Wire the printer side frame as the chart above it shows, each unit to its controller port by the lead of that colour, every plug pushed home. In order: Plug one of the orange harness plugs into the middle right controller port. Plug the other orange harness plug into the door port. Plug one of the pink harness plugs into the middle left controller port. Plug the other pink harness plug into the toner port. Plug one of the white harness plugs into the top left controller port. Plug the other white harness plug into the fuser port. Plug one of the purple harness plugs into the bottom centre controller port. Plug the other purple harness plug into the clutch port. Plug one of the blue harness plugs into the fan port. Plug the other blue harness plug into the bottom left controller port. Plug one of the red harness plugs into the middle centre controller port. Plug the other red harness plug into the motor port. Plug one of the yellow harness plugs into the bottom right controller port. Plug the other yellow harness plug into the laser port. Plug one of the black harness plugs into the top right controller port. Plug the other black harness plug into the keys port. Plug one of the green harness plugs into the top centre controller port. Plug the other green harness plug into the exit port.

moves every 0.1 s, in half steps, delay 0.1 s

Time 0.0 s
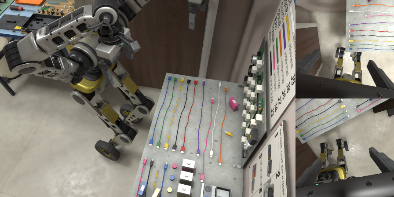C554 R468642383500600500454500411110e402615376 L538651456500600500454500411110e517629516

hold
B500500497
B500500489
B500500479
L499500498 B500500468
R499500498 B500500458
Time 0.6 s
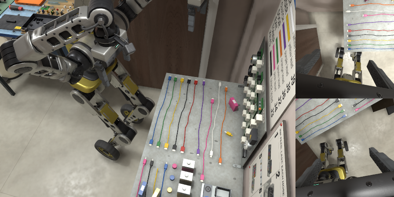C554 R464642381500600500450500413110e399615377 L537651451500600500450500413110e519629513

L499500498 B500500448
R497500499 B500500440
L499500498 B500500433
B500500428
B500500423
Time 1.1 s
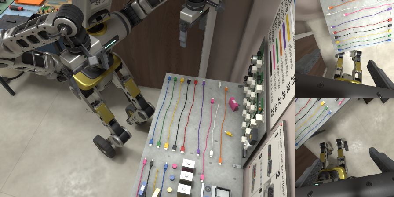C554 R443642375500600500433500426110e380615384 L530651427500600500433500426110e525629493

B500500420
B500500419
B500500420
B500500421
B500500424
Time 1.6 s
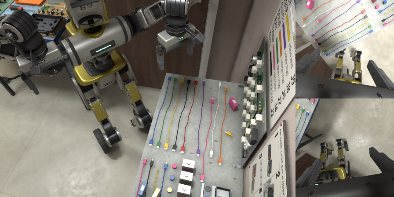C554 R416642373500600500416500446110e356615400 L513652400500600500416500446110e526629463

B500500429
B500500435
B500500442
B500500451
B500500460
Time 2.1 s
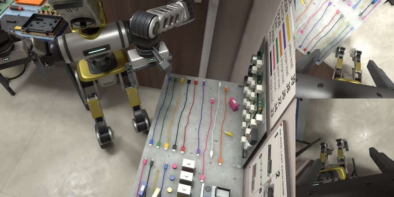C554 R389642378500600500404500471110e339615419 L490651378500600500404500471110e520629437

B500500470
R502500499 L503500501 B500500481
B501500492
L503500501 B507500499
R502500499 B520500500
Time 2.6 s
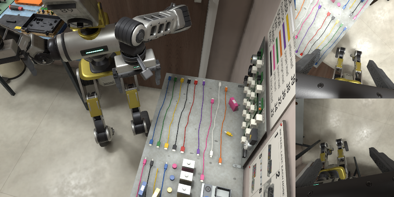C554 R382642381500600500402500479110e335615428 L482651373500600500402500479110e516629428

B535500500
B548500500
B556500500
B559500499
B557500499
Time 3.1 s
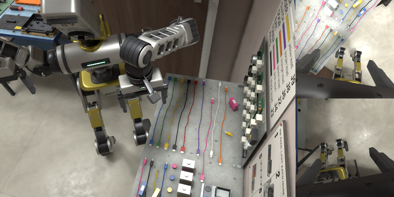C554 R386642362500600500402500479110e339615408 L487651355500600500402500479110e520630409

B550500500
B538500500
B524500500
hold
B500500505
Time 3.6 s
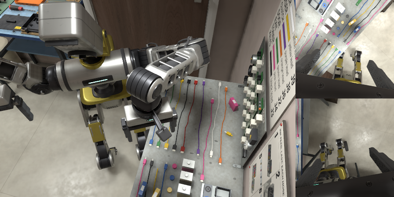C554 R391642338500600500402500479110e344615385 L492652330500600500402500479110e525630386

B498500514
B500500525
L503502498 B500500534
R502500499 L503500501 B500500543
B501500551
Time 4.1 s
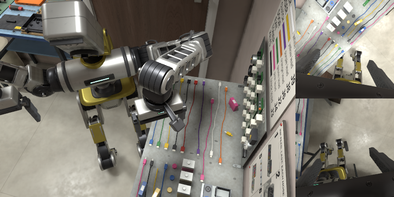C554 R399642336500600500404500471110e347615380 L500652336500600500404500471110e528630392

R503500501 B501500558
B500500564
L501500502 B500500570
B500500575
B500500579
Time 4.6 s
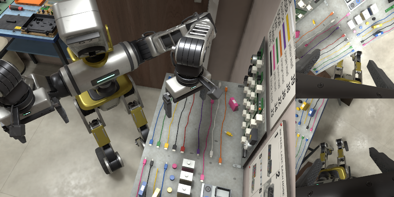C554 R422642331500600500414500450110e361615362 L520651355500600500414500449110e535630414

R502500499 B500500581
B500500583
B500500583
B500500582
B500500579
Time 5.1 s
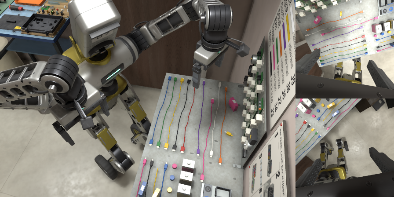C554 R453642332500600500433500426110e385615344 L539651385500600500433500426110e535630446

B500500576
B500500572
B500500566
B500500560
B500500552
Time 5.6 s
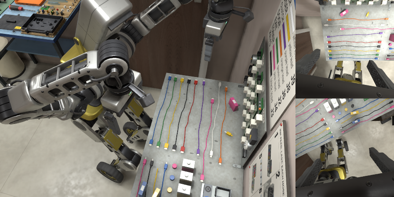C554 R479642342500600500455500411110e411615334 L547651415500600500455500411110e527630473

R497500499 B500500544
B500500536
L499500498 B500500527
B500500517
R499500498 L501500497 B500500507
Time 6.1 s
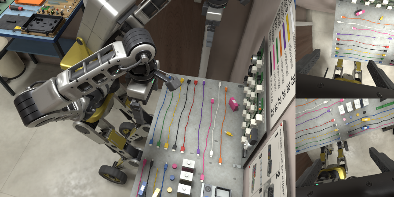C554 R490642349500600500468500405110e426615332 L548651431500600500468500405110e519630488

L501500497
hold
hold
hold
R504518495492492488482e492518477 L504508499502496499482
R511536488486482475464e477532458 L512516500503490501464e498496497
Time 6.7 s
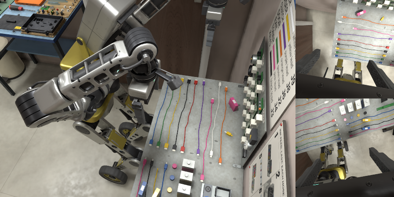C554 R491642349500600500468500405110e427615332 L549651431500600500468500405110e519630488

R521556474478472462500e462544449 L517526496506482501500e496492491
R530566466470464455482 L518532495507478500460e494492487
R539566460467458453500 L519538497508478502460e496494486
R545556456465458454482 L518540498508476502460e497494485
R549550458464458456500 L516544499508476502468e503500486
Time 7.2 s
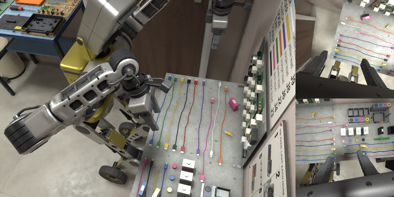C554 R497656342535592483492485401056e417628319 L553659431499600505483505402070e518628486

R548542464465460461500 L513544498510478501500
R532526479476474475500e477540479 L509528499507486500500
Re477494508 L503510498503494501500
R498498501499498498500e475470524
R498498501500500500500e475466528
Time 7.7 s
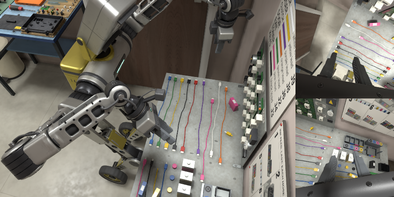C554 R506665335564573477512461409038e411640311 L556667430497599511499511401038e519629483

Re477462534 L500500500
Re477460539
Re477460541
R509504492493492493482e479480526 L503510501502496499482
R530516480477476476500e482522488 L506530498507484500500
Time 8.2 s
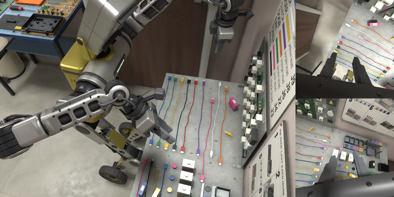C554 R506665335564573477512461409038e404630321 L555667430496599511499511401038e519629483

R542524477465460465500e486564457 L509548496510476501500
R544524483462454463500 L511554495512474500500
R541516490459454462500 L511554498512474497500
R537510495458456461500 L509552499511474495500
R532510498457456464500 L508550497511474495500
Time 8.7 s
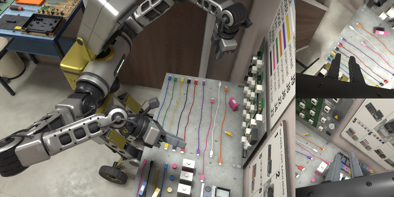C554 R516670330588546485524432431020e401646312 L558678430494598519518520404020e521632479

R527510504455456465500 L508546497510474493500
R520512509454458466500 L507542500509476492500
R516516513452458467500 L507538500509478492500
R513520520451458470500 L507532500507480493500
R510526527451456472500 L506528498506482491500
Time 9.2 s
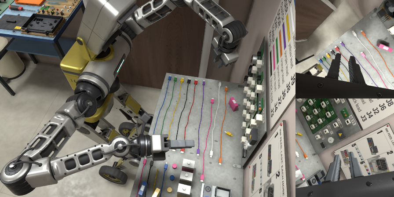C554 R522672331598517508518406470020e399664306 L560689430495596526539526412020e524636476

R509530535450456475500 L504524499506484491500
R506534539450456475500 L506522498506486491500e498498487
R507534541452456478500 L509520499505488492500
R506534539455458482500 L506518498503488493500
R506538539455460486500 L506518498503488493500
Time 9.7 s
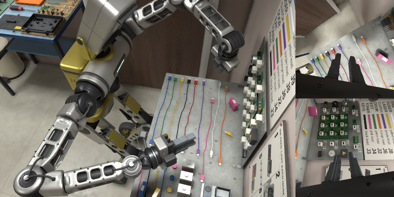C554 R525680341588505547493403523020e406673303 L562697429498595532555527421020e524637472

R509542539452460486500e553574494 L506518498505488492500
R514546539448456486500e567564497 L508518497505488492500
R516546540445454488500 L509520499503488491500
R519548536444454491500 L508520502505488490500
R521544532444456491500 L508520502505486490500
